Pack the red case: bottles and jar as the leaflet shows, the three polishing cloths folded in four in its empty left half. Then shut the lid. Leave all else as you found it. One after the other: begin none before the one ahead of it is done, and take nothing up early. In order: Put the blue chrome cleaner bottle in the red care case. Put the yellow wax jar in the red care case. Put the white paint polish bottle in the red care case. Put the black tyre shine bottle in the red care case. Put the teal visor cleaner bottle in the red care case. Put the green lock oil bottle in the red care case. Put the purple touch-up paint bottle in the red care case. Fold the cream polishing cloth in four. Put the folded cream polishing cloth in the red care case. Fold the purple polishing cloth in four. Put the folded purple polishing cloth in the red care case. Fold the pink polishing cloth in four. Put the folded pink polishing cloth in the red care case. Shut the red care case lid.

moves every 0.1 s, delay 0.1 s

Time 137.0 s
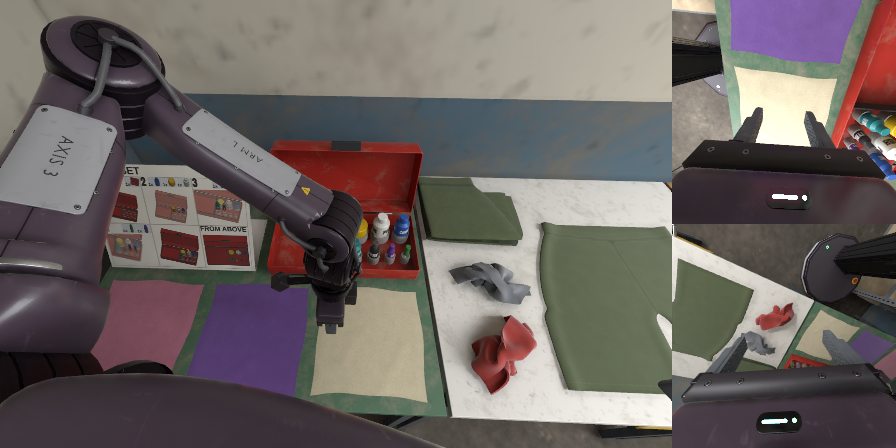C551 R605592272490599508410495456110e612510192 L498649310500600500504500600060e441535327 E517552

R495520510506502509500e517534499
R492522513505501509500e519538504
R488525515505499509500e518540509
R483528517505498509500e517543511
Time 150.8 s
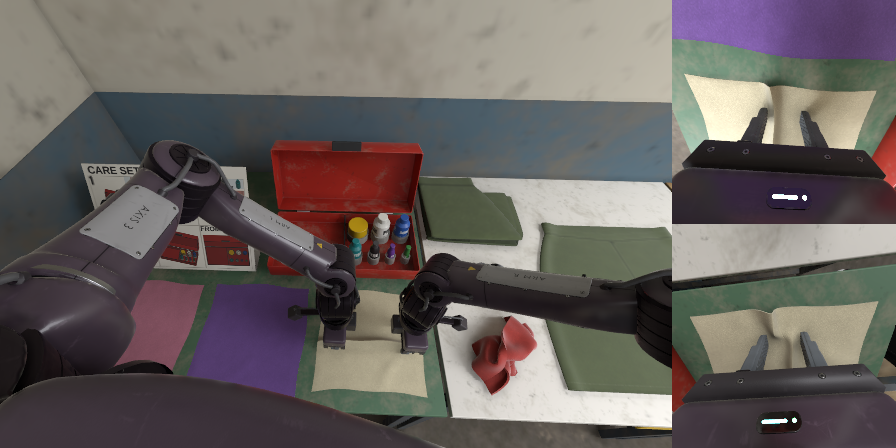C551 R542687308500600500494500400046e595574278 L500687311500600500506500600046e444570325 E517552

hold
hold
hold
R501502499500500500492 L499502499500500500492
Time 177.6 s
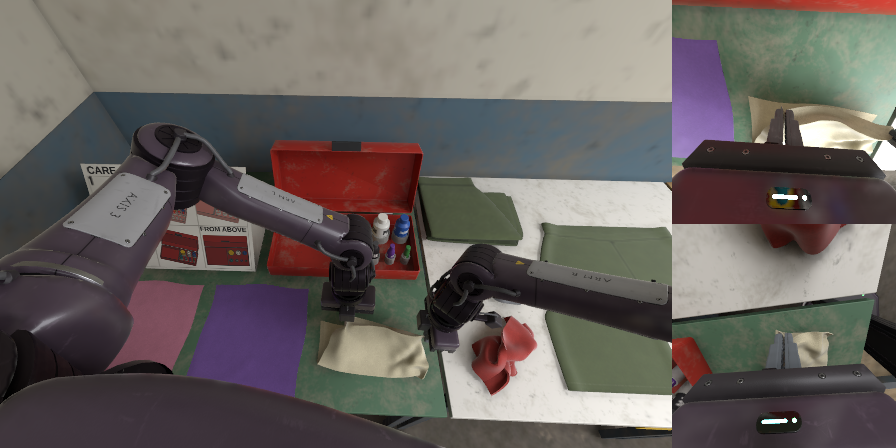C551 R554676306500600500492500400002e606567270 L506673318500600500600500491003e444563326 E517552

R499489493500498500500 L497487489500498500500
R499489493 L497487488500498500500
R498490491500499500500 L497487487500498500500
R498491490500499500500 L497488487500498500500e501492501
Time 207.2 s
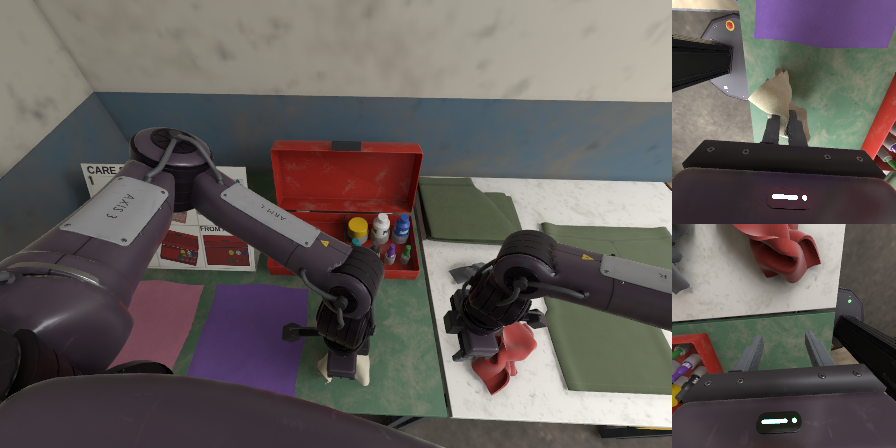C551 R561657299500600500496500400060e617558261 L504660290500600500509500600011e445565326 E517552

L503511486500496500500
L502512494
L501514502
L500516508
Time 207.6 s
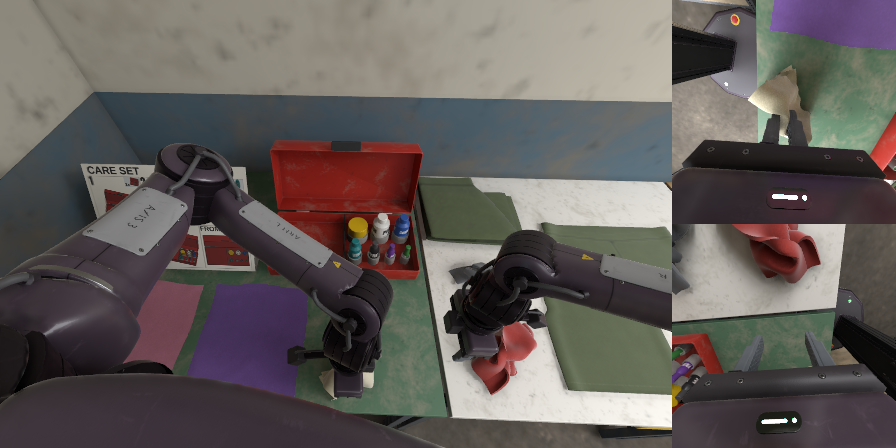C551 R561657299500600500496500400060e616558261 L505665285500600500503500600011e449570325 E517552

L499516511
L500513514
L500510516
L500508518
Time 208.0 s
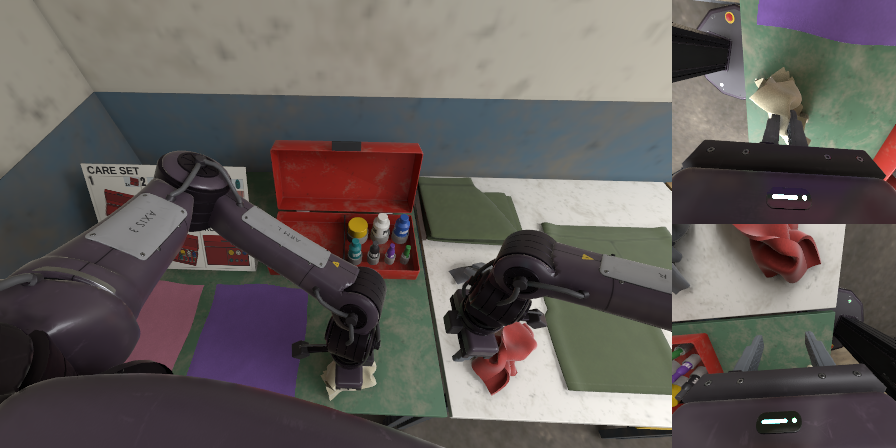C551 R561657299500600500496500400060e617558261 L506672290500600500503500600011e448573324 E517552

L500507519
L500506520
L500506520
L500505520
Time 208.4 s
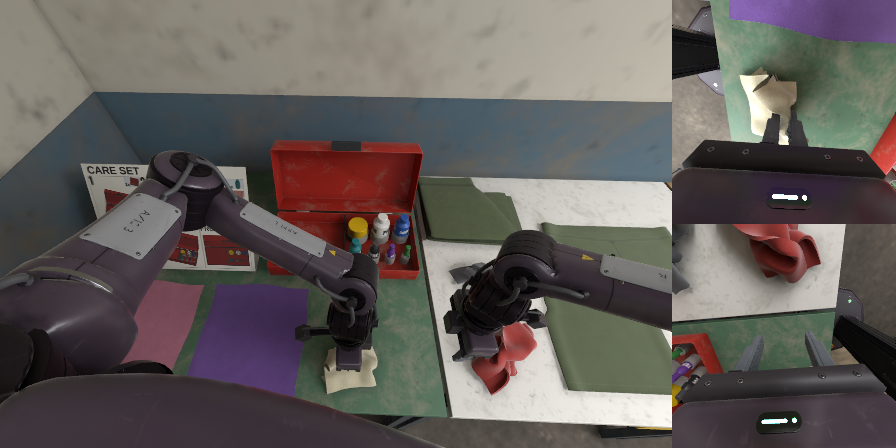C551 R561657299500600500496500400060e616558261 L506675298500600500503500600011e445573324 E517552

L500505520
L500505520
L500504520
L500504520
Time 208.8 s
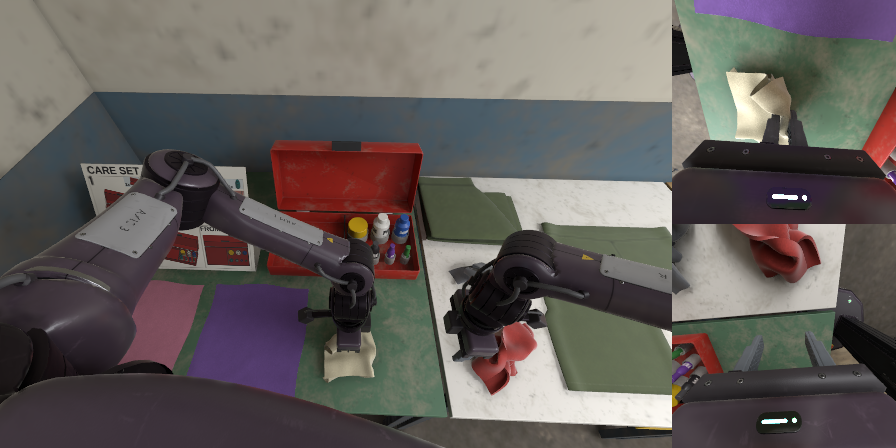C551 R561657299500600500496500400060e617558261 L506678308500600500503500600011e444572324 E517552

L500504521
L500503520
L500503520
L500504520
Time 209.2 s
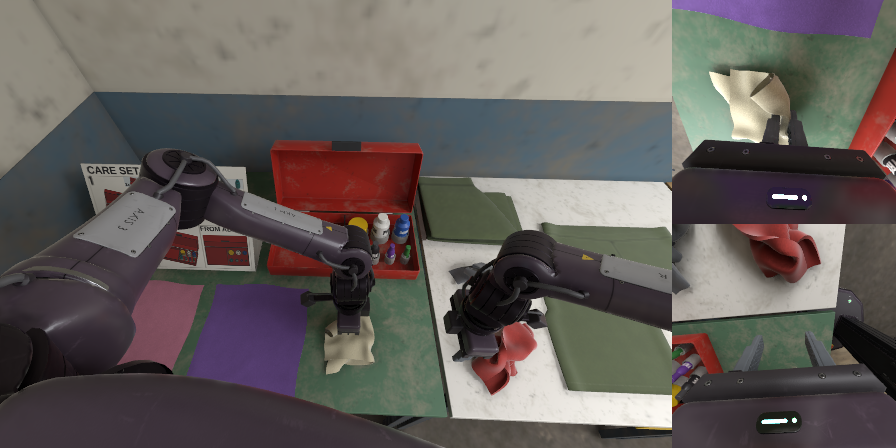C551 R561657298500600500496500400060e617558261 L507680317500600500503500600011e443572324 E517552

L500504521
L500503520
L500503520
L501503520e509497501
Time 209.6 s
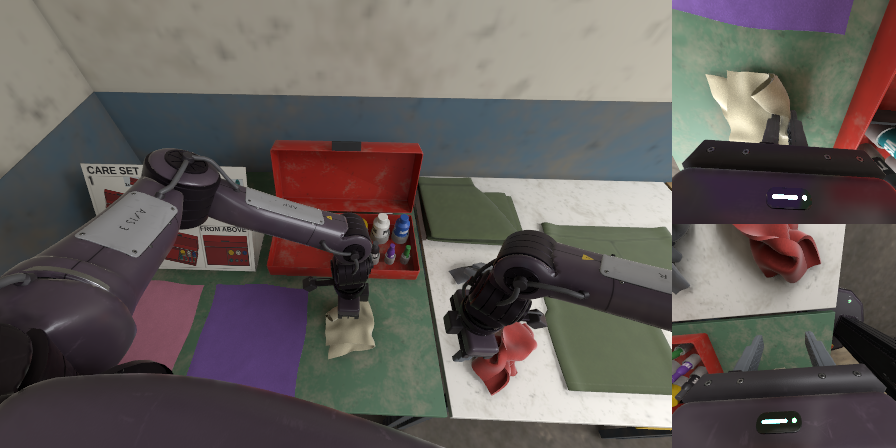C551 R561657298500600500496500400060e617558261 L507682326500600500503500600011e444572324 E517552

L501503520
L500502516
L500501510
L499500505
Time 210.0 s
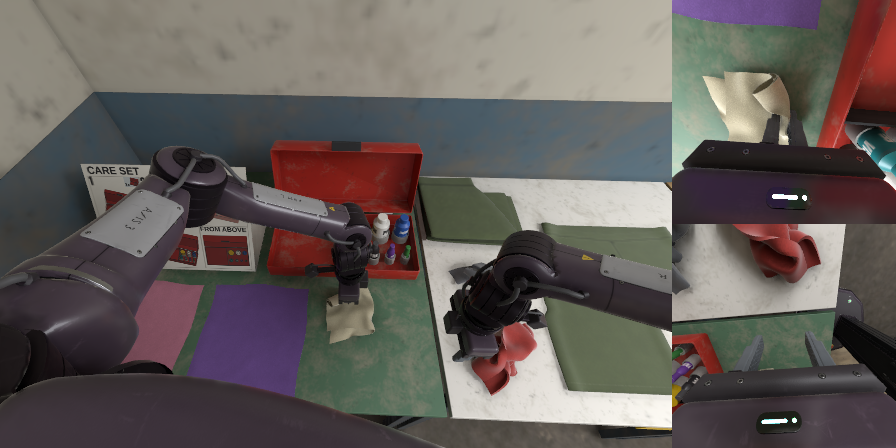C551 R561658298500600500496500400060e616558261 L507683335500600500503500600011e447571324 E517552

hold
hold
hold
hold
L500500500500500500514
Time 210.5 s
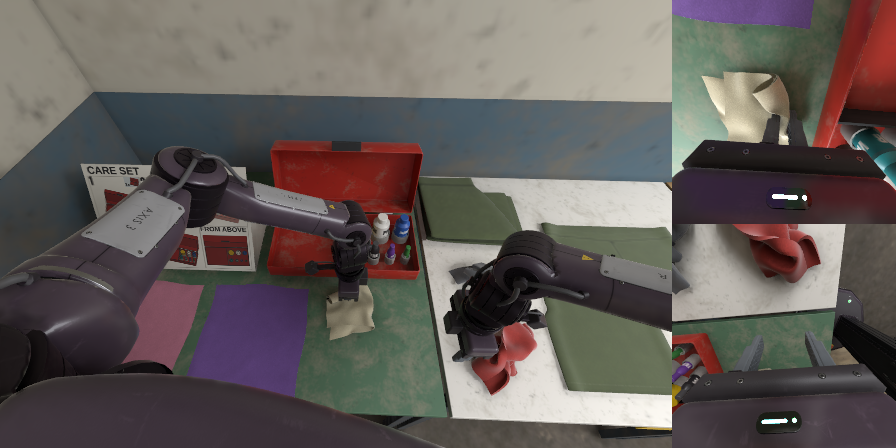C551 R561657298500600500496500400060e617558261 L507684337500600500503500600011e447571324 E517552

L500500501500500500510
L499500502
L499500503500500500517
L499500503
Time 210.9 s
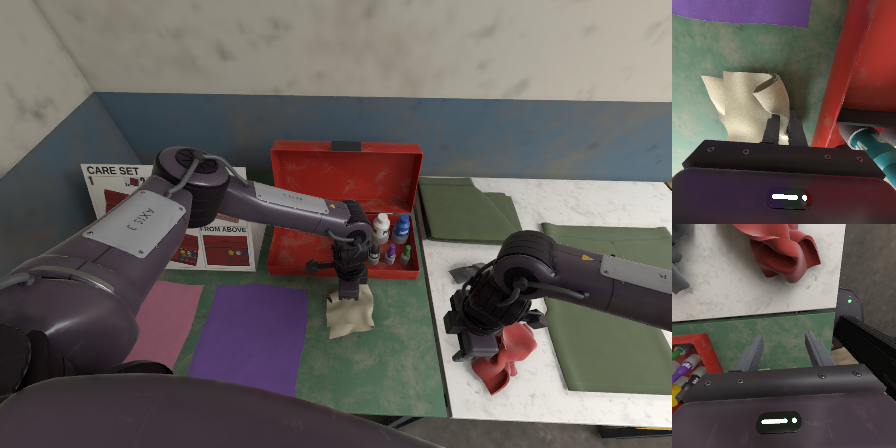C551 R561658298500600500496500400060e616558261 L507684337500600500503500600011e448571324 E517552

L499500503
L500499503
L500499503
L499498505
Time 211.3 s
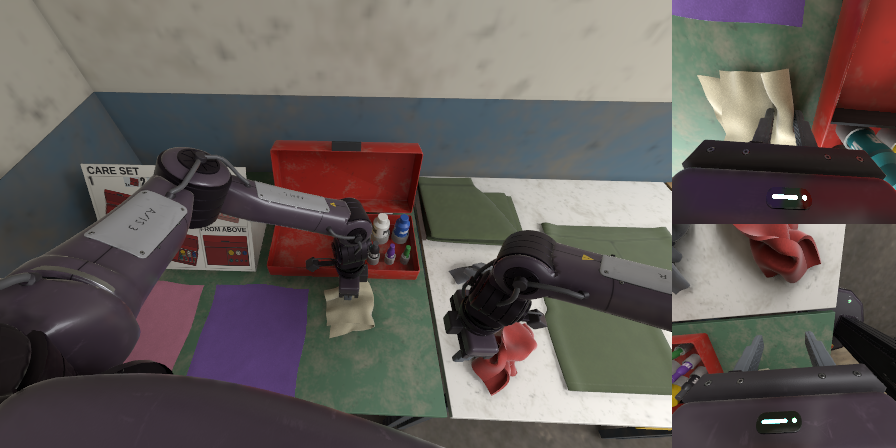C551 R561658298500600500496500400060e617558261 L508684339500600500503500600028e448571324 E517552

L499497507
L500497506
L500498504
L499494501
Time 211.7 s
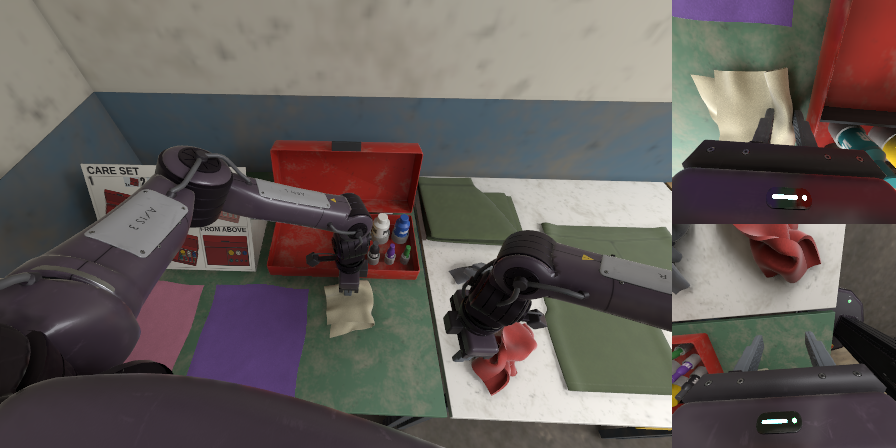C551 R561658298500600500496500400060e617558261 L508683342500600500503500600028e449571324 E517552

L498487499500500500503
L496480498
L495476496500500500509
L495474494
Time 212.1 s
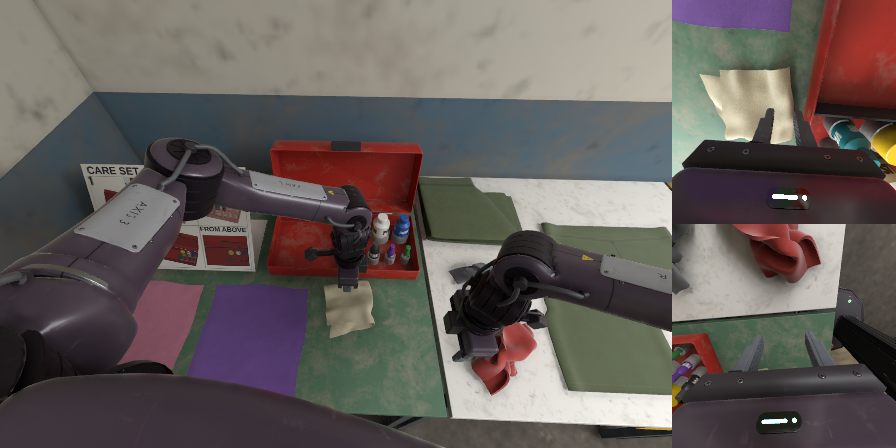C551 R561658298500600500496500400060e616558261 L507677342500600500503500600034e447568325 E517552

L495474494500500500503
L496479494
L497485495
L498493496
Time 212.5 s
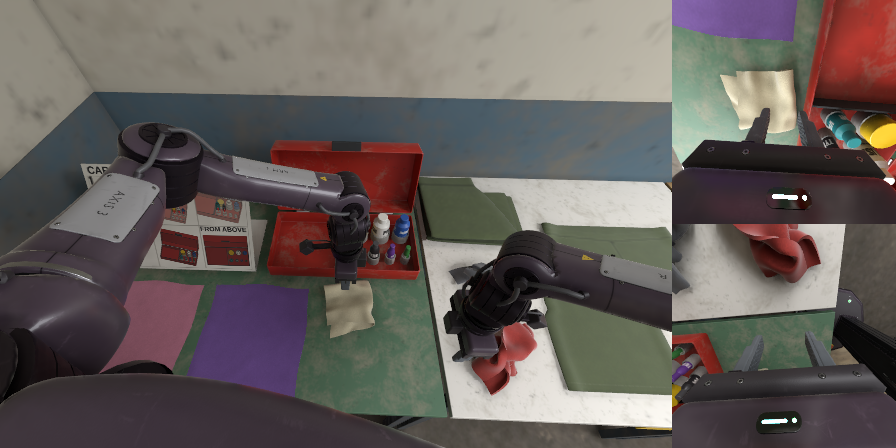C551 R561657298500600500496500400060e617558261 L506668340501600500503500600040e442563326 E517552

hold
hold
hold
R496502503500500504500
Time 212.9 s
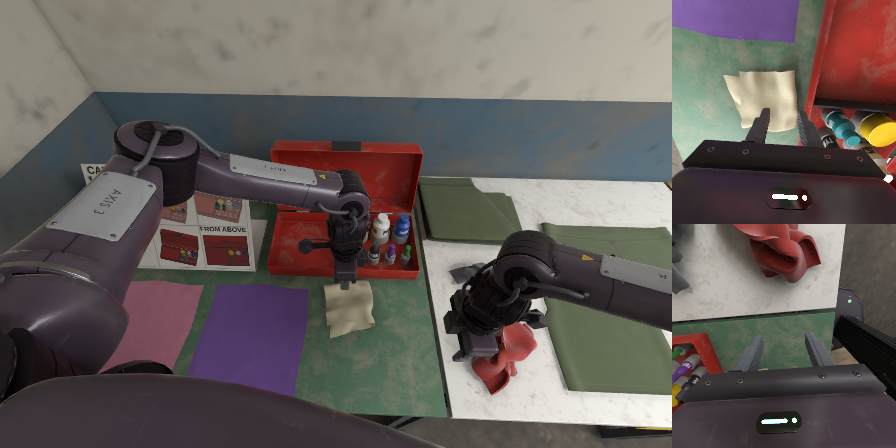C551 R561658298500600500496500400060e617558261 L505666339500600500503500600040e441562326 E517552

R492505508500500508503 L499499499
R488508513501500512500
R484510517501500515496
R483510518501500517500
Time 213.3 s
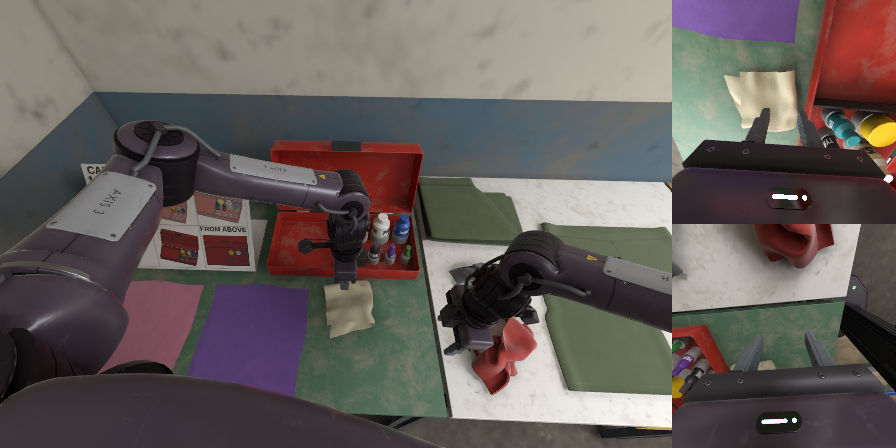C551 R557661303486599500496500400062e617560259 L505666339500600500503500600040e441562326 E517552

R484510519501500518491
R484510519501500517500
R483509518501500517490
R483509518501500517500e493512505
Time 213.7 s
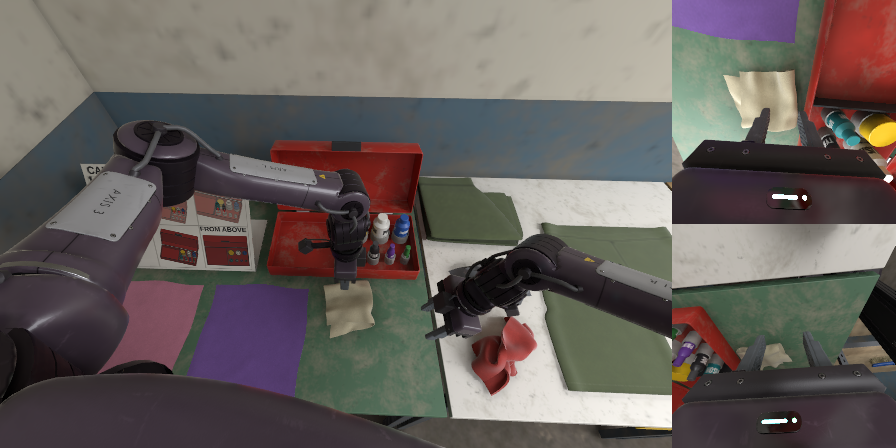C551 R550665312461592501497499400053e617565258 L505666339500600500503500600040e441562326 E517552

R484509519501500517500 Le505497501
R485509519501500517500
R485508517501500517497
R488506513501501514507
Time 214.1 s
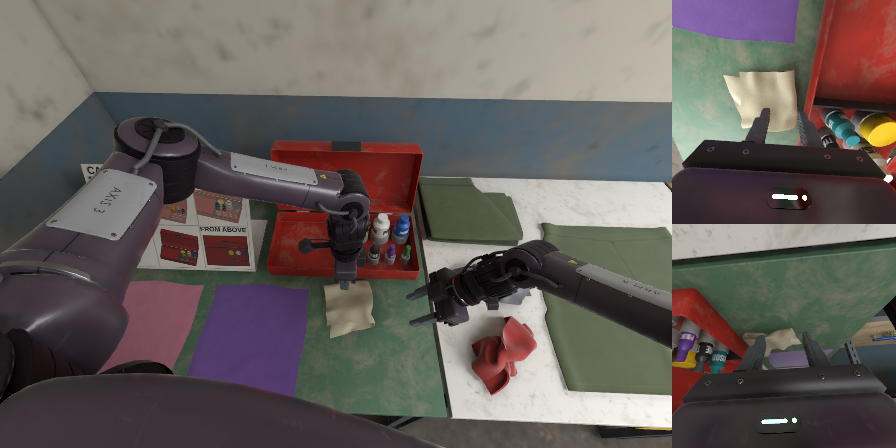C551 R544670320439579501497499400049e613572260 L505666339500600500504500600040e441561326 E517552

R491504510501501509500
R495502505501500505500
hold
hold
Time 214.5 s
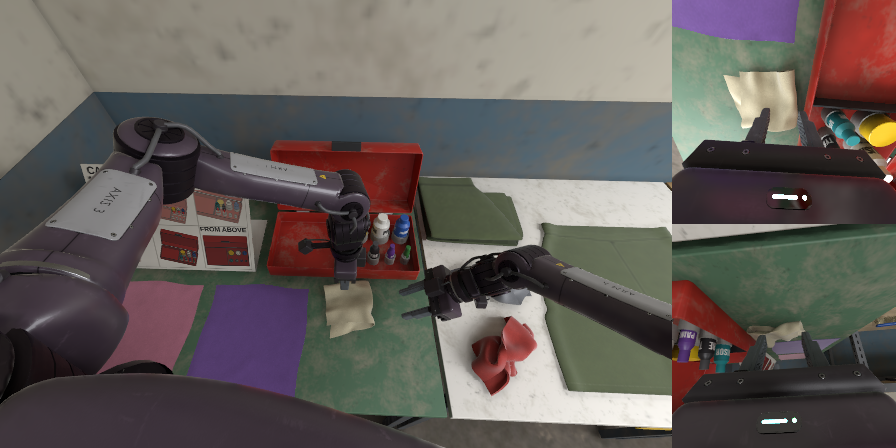C551 R541672324429570502497500400050e609577262 L505666339500600500503500600040e441561326 E517552

hold
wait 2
L500502492
R499499499 L502505484501500500504
L503509475
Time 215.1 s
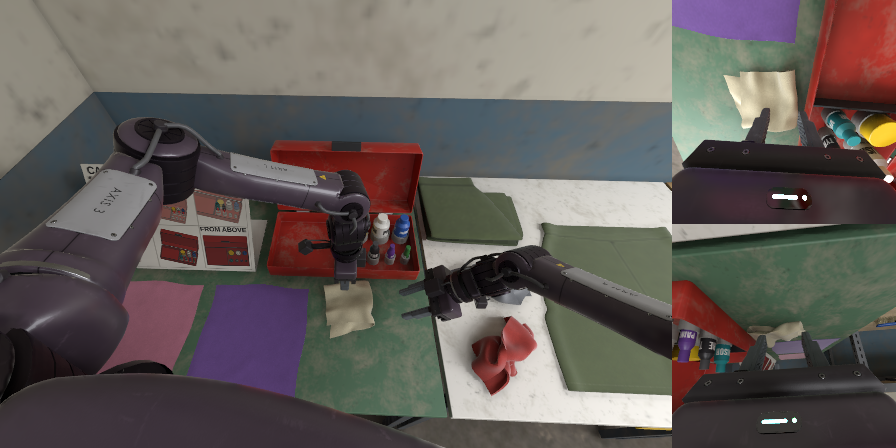C551 R541672324429570502497500400050e609577262 L505667338500600500503500600040e441562326 E517552

L504511469502500500500
L504513467
L503514469501500500500
L502520474501500500500
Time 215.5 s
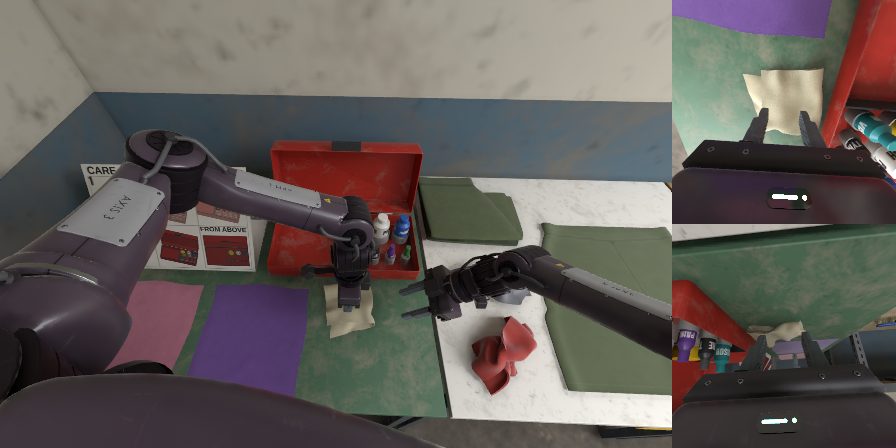C551 R540672324429571503497500400050e609577262 L507672326500600502503498600044e442566326 E517552

L502524480
L501523488
L501518493e509507498
L500514496500500500503e508506498
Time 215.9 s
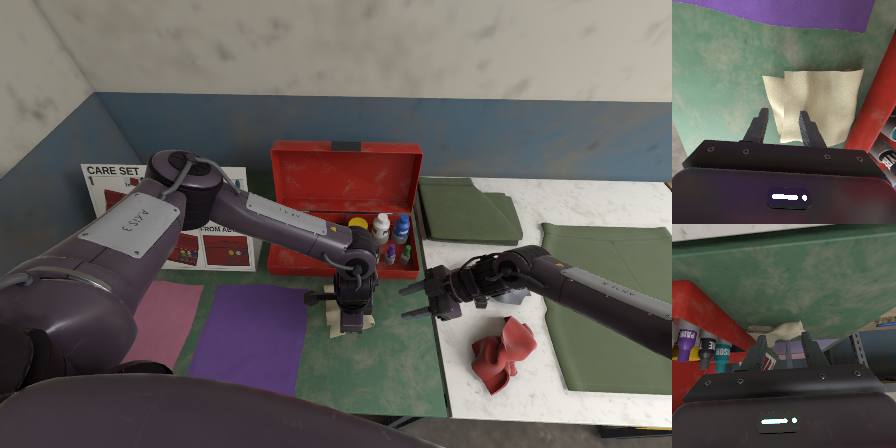C551 R540672324429571502497500400050e609577262 L508681317500600503503497600044e445573324 E517552

L500510499
L499507499
L499505499500500500497
L499504499
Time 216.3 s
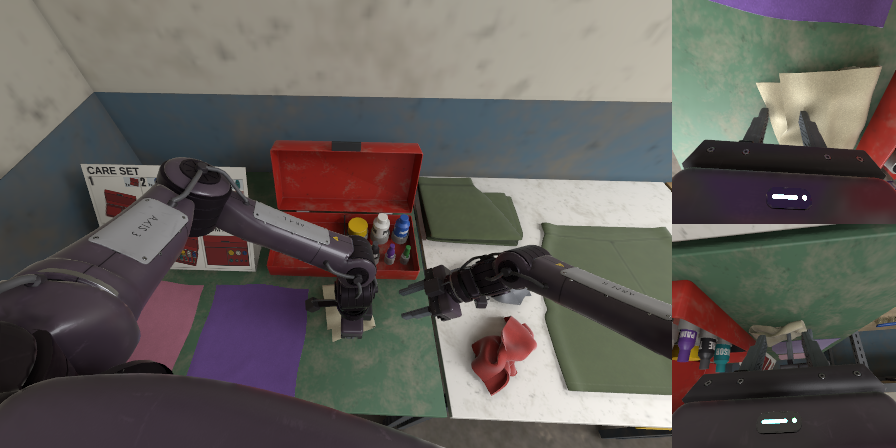C551 R540672324429571502497500400050e609577262 L509686317500600503503497600044e447575323 E517552

L498504500
hold
L498504498
hold
hold
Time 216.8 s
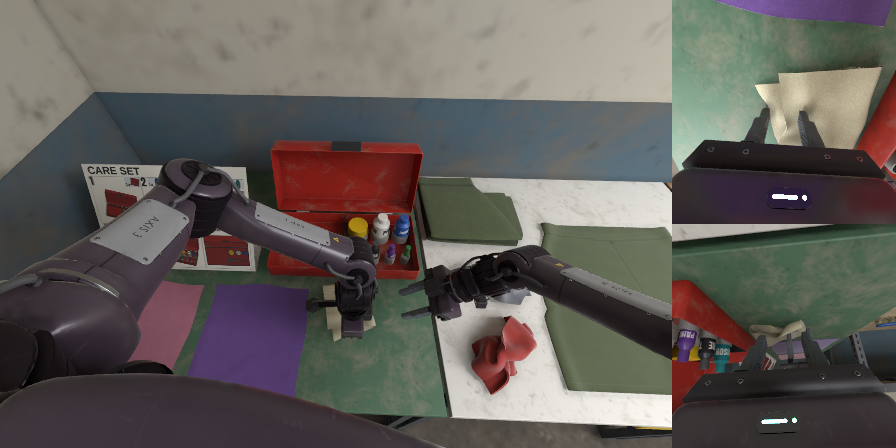C551 R541672325429571503497500400050e609577263 L509687317500600504503496600041e448575323 E517552

L498504499501500500497
L498503499503500500493
hold
hold
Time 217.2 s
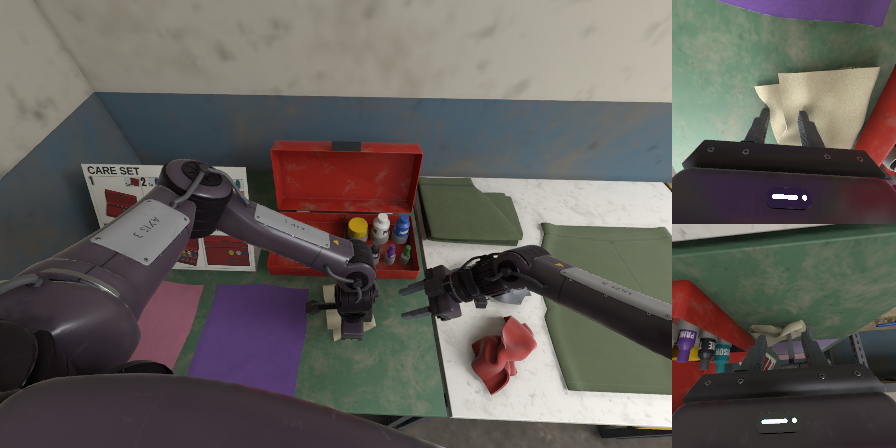C551 R540672324429571502497500400050e609577263 L509687317500600508503492600041e448576323 E517552

L498503499500500500504
hold
L498503498499500500497
hold
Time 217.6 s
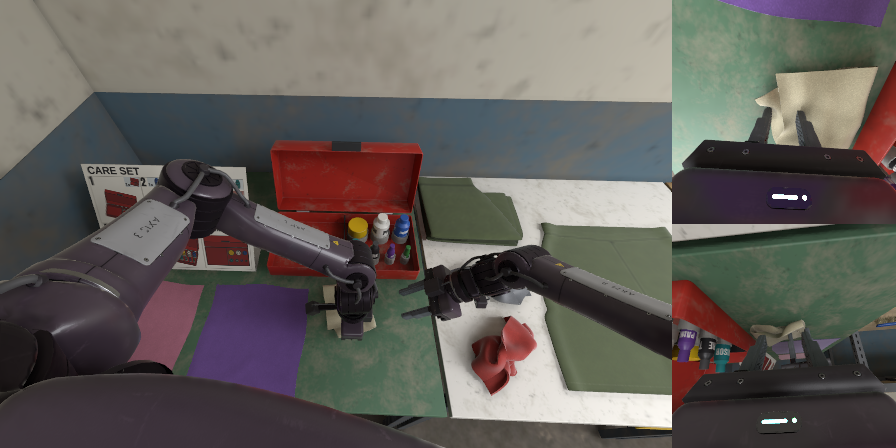C551 R540672324429571502497500400050e609577263 L509687317500600508503492600034e448576323 E517552

hold
L498503498499500501509
hold
L498503498499500500495
hold
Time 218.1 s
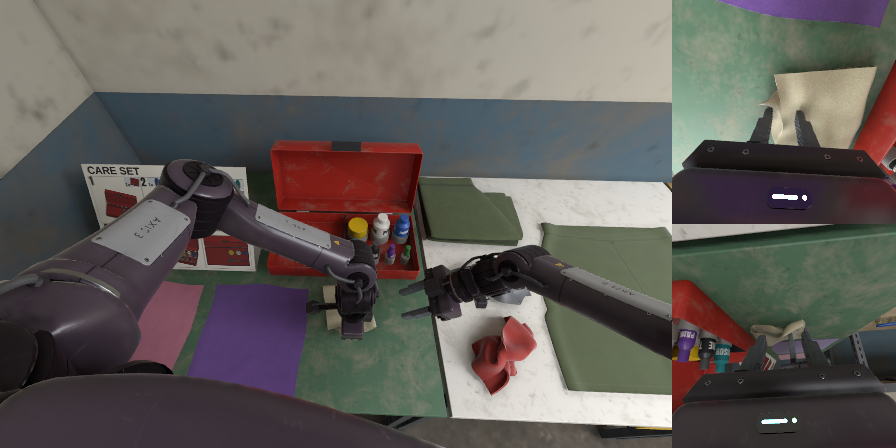C551 R541672324429571503497500400050e609577263 L509687317500600508503492600032e448576323 E517552

hold
hold
hold
hold
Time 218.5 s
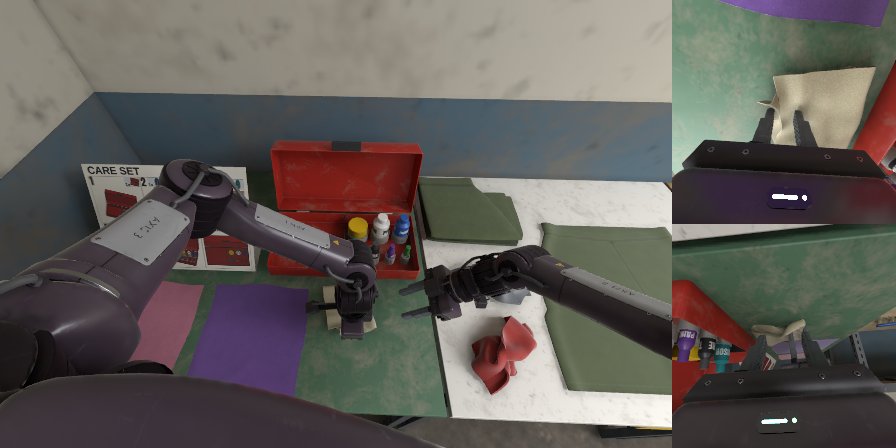C551 R541672324429571503497500400050e609577263 L509687318500600508503492600027e448576323 E517552

L498503497499501500493
hold
hold
L498503498499500500497
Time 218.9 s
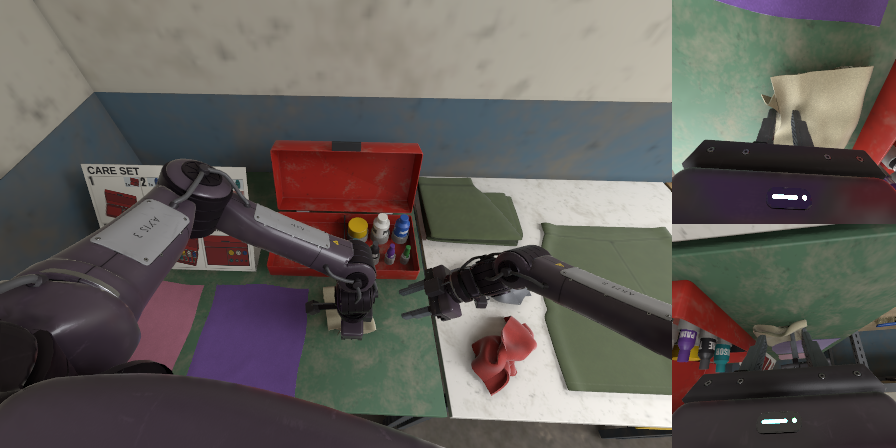C551 R540672324429571502497500400050e609577263 L509687317500600508504492600021e448576323 E517552

L498503498499500500493
hold
L498503497499500501494
hold
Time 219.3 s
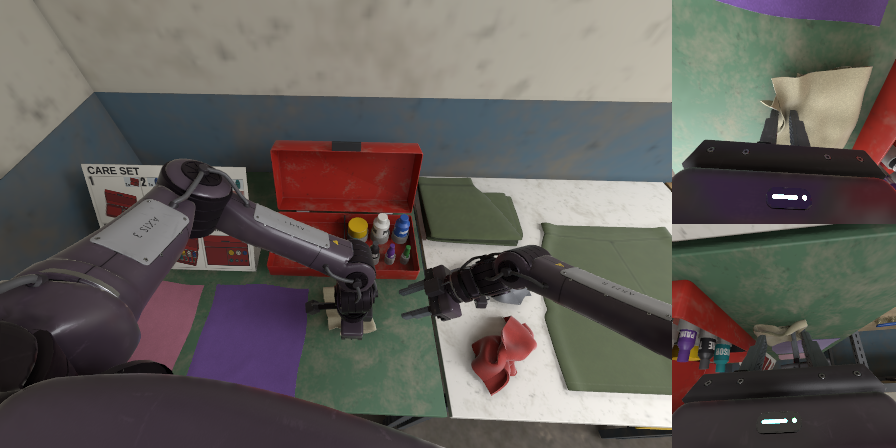C551 R540672324429571503497500400050e609577263 L509687317500600508504492600010e447576323 E517552

hold
L498503498499500500495
L498503498499500500495
hold
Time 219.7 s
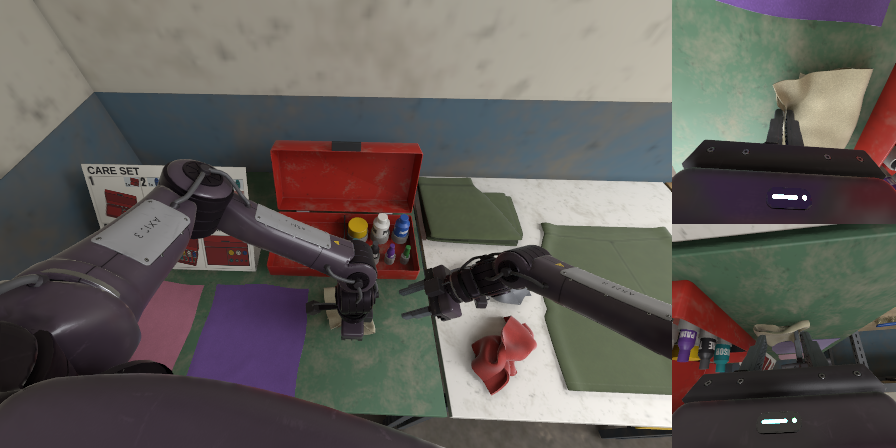C551 R541672324429571503497500400050e609577263 L509687317500600507504493600004e448576323 E517552

hold
L498503500500500500500
L498503500500500500490
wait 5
L498497500
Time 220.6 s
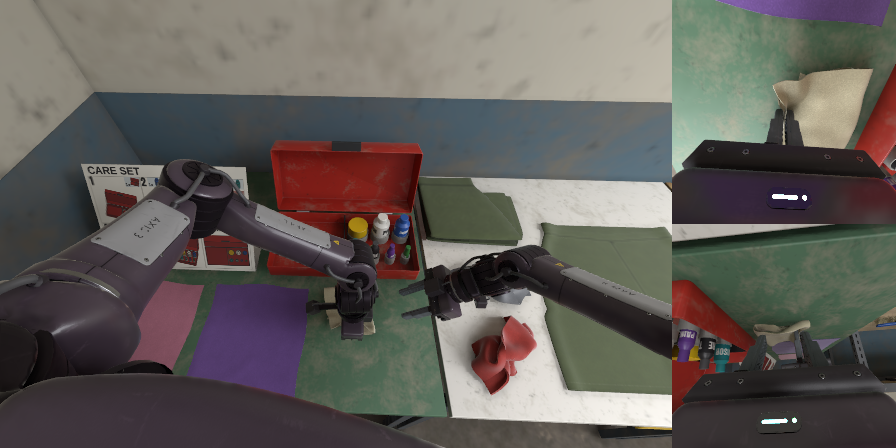C551 R541672325429571503497500400050e609577263 L509687317500600507504493600003e448576323 E517552

L498491500499500500500
L498485500497500500500
L498481500497500500500
L499480500497500500500
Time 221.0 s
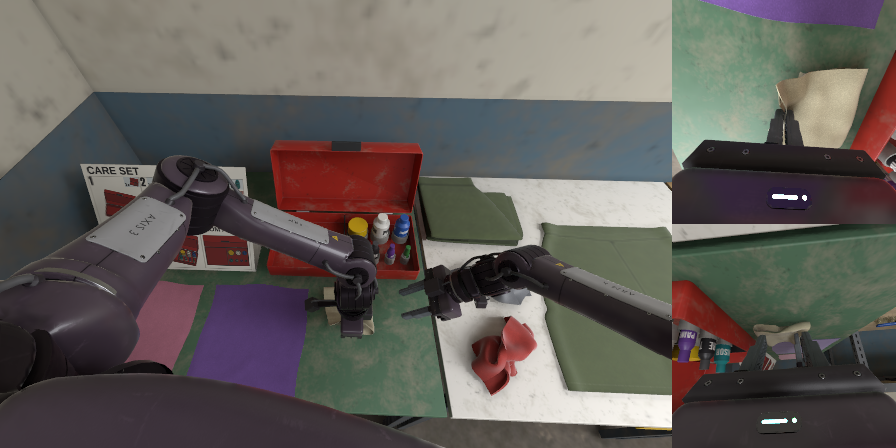C551 R540672324429570502497500400050e609577262 L508684317500600506504494600003e446574323 E517552

L499481500497499500500e498487504
L499484500497500500500e499490503
L499489500498500500500e499493502
L499494499e500499500
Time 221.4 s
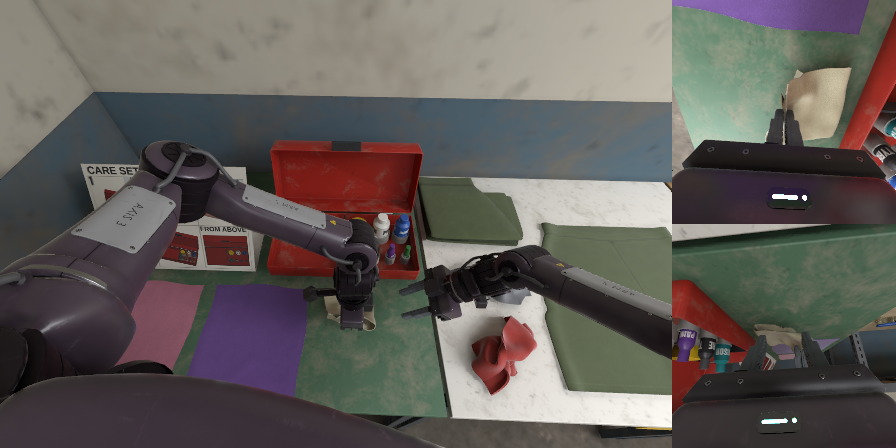C551 R540671324429571503497500400050e609577262 L508675317500600501504499600003e444569325 E517552

Le501500500
L499500499
hold
hold
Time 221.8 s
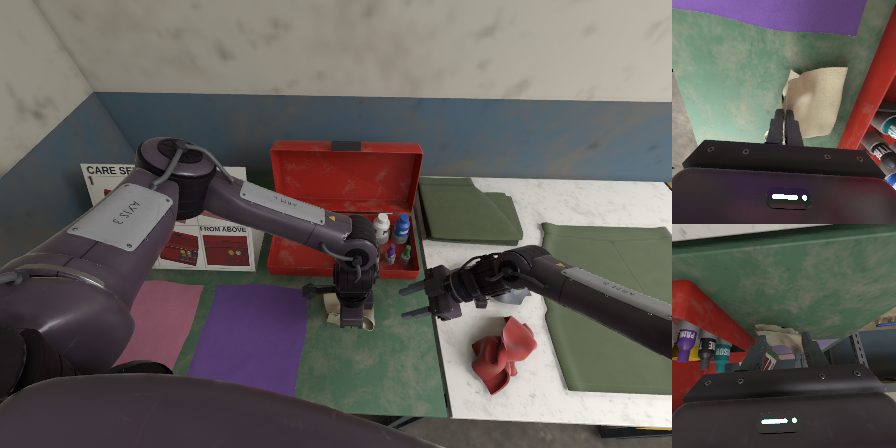C551 R540671324429571502497500400050e609577262 L508674317500600500503500600003e444568325 E517552

L499493502
L499485505
L499477508
L499472510499500501500
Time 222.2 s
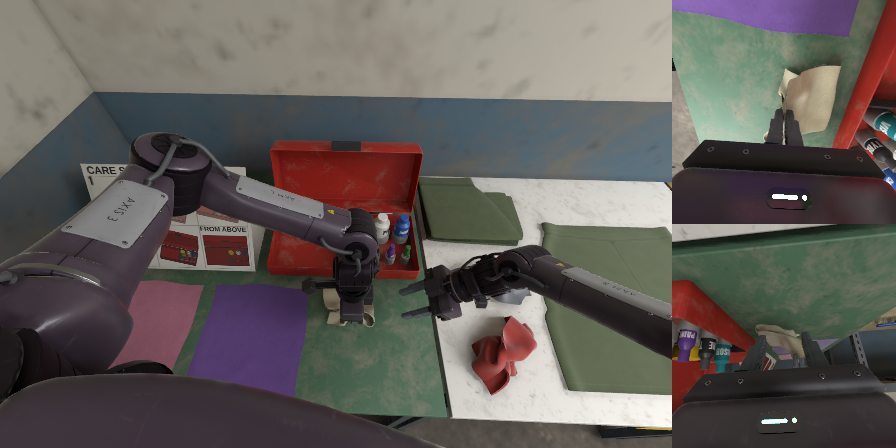C551 R540671324429571502497500400050e609577262 L508669319500600500503500600003e443566325 E517552

L499470511
L499469511
L498468509500501500500
L498468506e497477502
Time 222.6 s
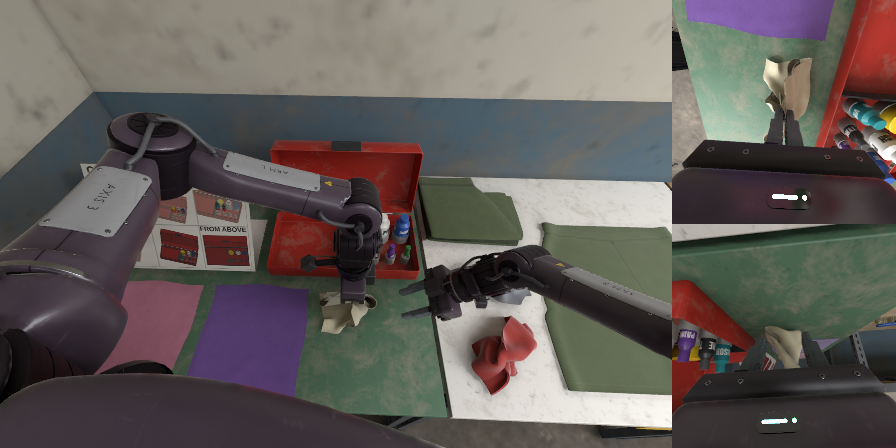C551 R540671324429570502497500400050e609577262 L508656324500600499503501600003e441560327 E517552

L497468504e499471502
L497468503e499468501
L497467502e501465499
L496467503e500463497
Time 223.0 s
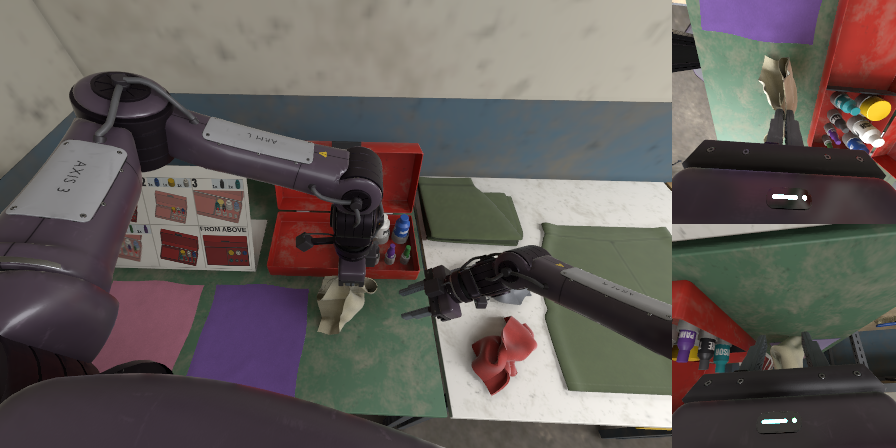C551 R540671324429571502497500400050e609577262 L507642326500600500504500600003e439548327 E517552

L495469504e496469496
L493471505e496470494
L489473507e490477494
L485476509e486486494
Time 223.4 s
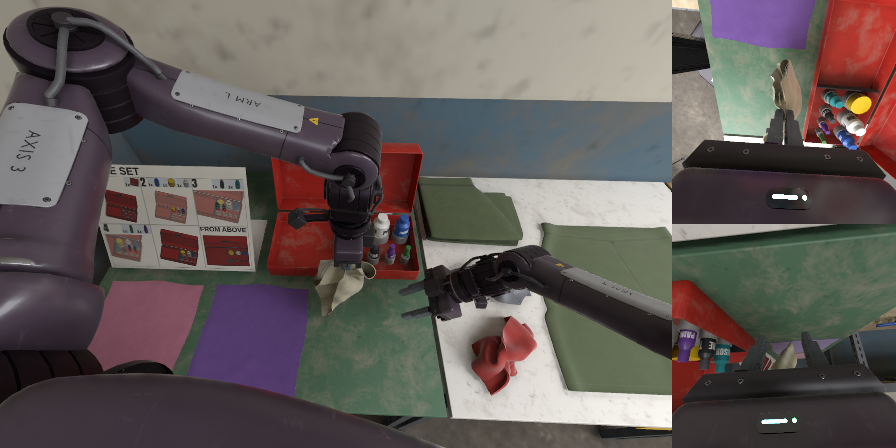C551 R540672324429570502497500400050e609577262 L505629329500600500504500600003e437533325 E517552

L481479512e483490494
L478482514e484486492
L477483515e485483490
L477483515e485488491
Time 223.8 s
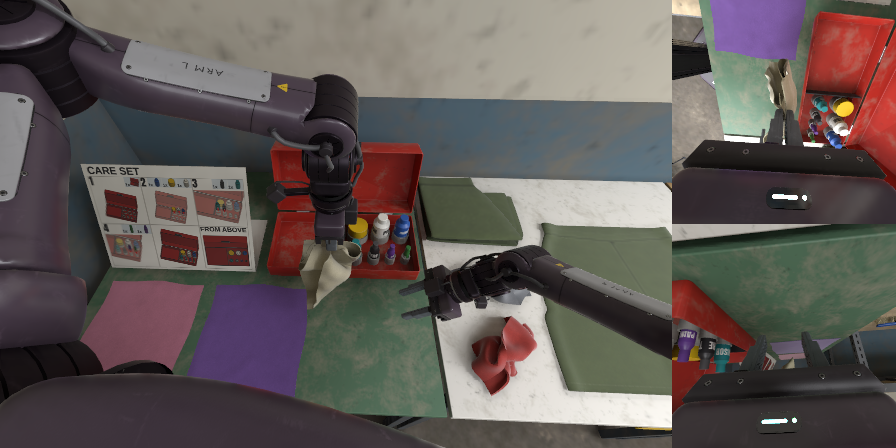C551 R541672324429571502497500400050e610577262 L496620335500600499504501600003e429526322 E517552

L476483516e484492492
L477484516
L481488512
L486491508
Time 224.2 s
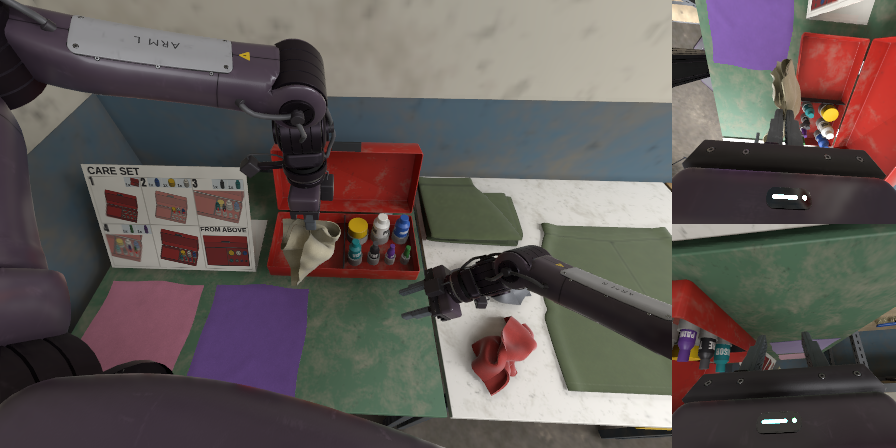C551 R541672324429571502497500400050e610577262 L487613342500600499504501600003e421522317 E517552

L493495504
hold
hold
L501499498
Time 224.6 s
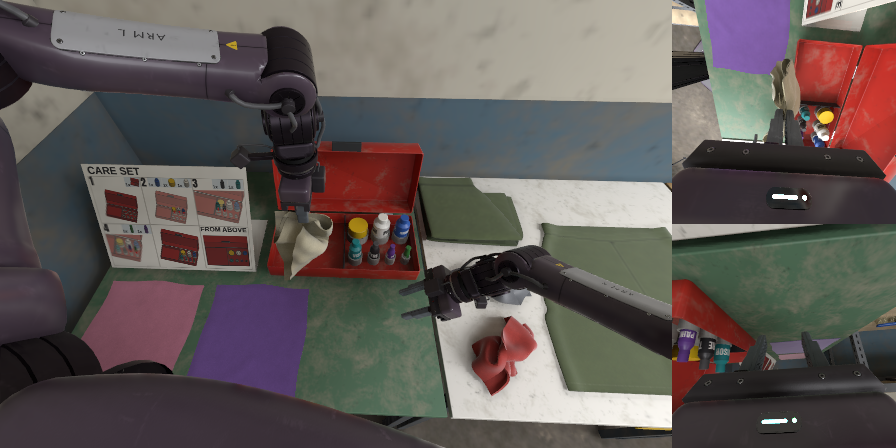C551 R541672324429571502497500400050e610577262 L484612344500600499504501600003e418521316 E517552

L500499498
hold
hold
hold
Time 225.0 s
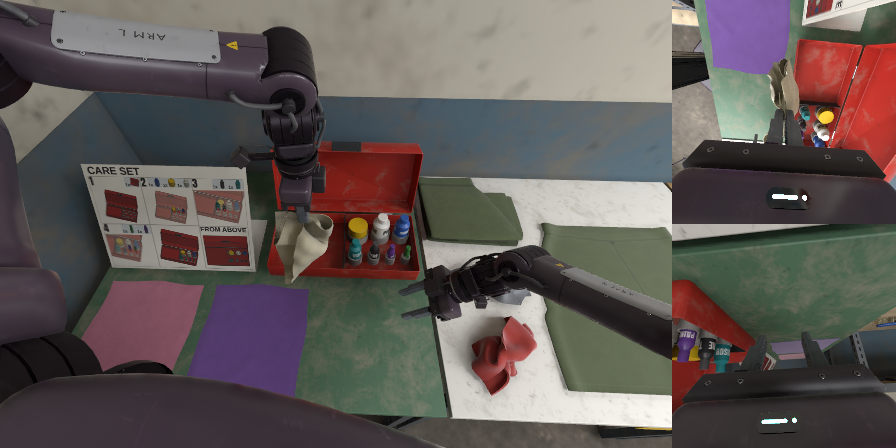C551 R541672324429571502497500400050e610577262 L484611344500600499504501600003e419521316 E517552

hold
hold
hold
hold
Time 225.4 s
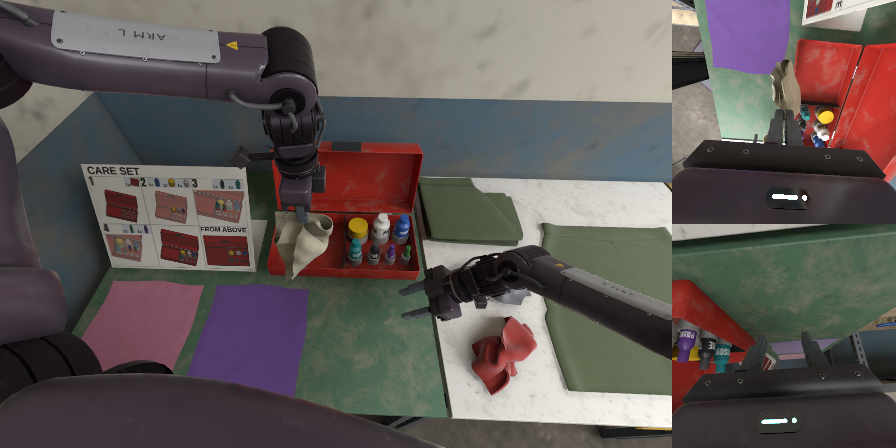C551 R541672324429571502497500400050e609577262 L484611344500600499504501600003e418521316 E517552

hold
hold
hold
hold
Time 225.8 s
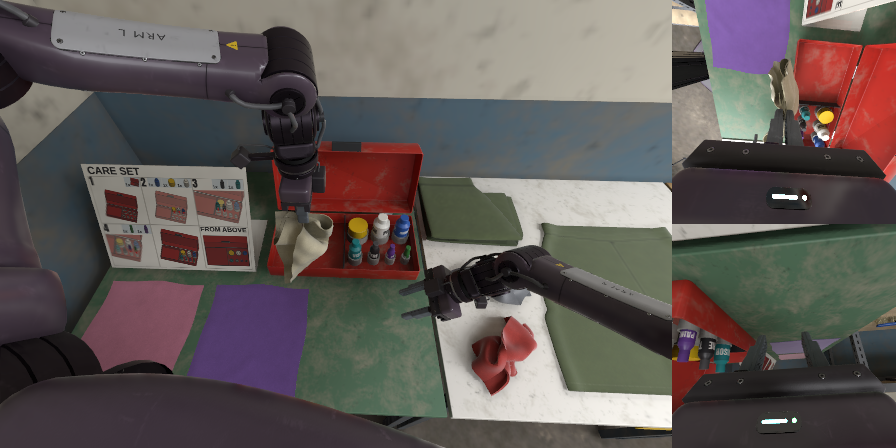C551 R541672324429571502497500400050e610577262 L484611344500600499504501600003e419521316 E517552

hold
hold
hold
L503499493
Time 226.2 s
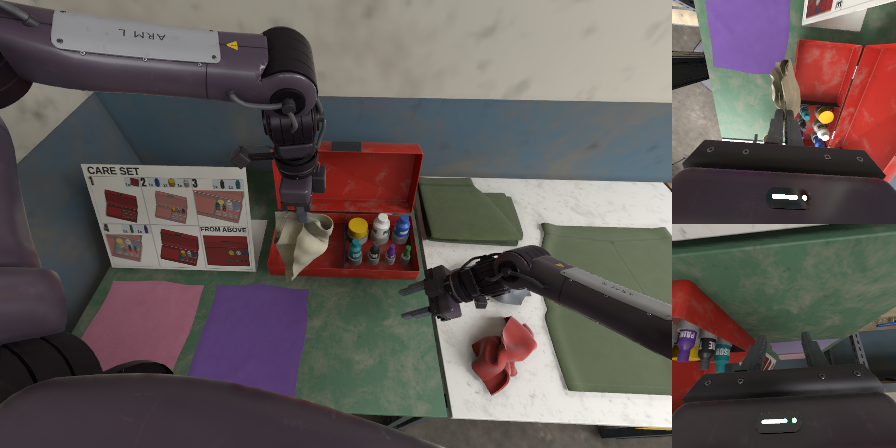C551 R541672324429571502497500400050e610577262 L484611344500600499504501600003e419521316 E517552

L507500485
L511500477
L514501472
L515501470
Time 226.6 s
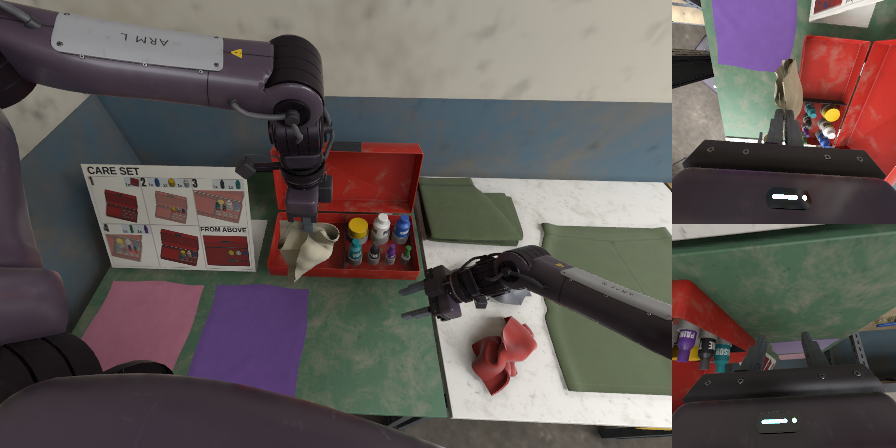C551 R541672324429571502497500400050e610577262 L488612337500600500504500600003e420521316 E517552

L515501470e511496503
L515500469e515488500
L514501469e516488500
L513501469500499499500e515493501
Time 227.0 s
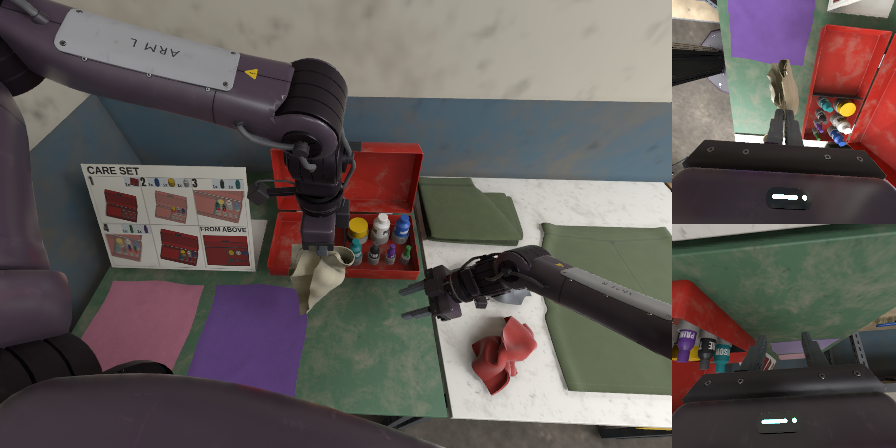C551 R541672324429571502497500400050e610577262 L494612324500600500504500600003e424518317 E517552

L512502469e514498503
L511502469
L510503469
L510503468
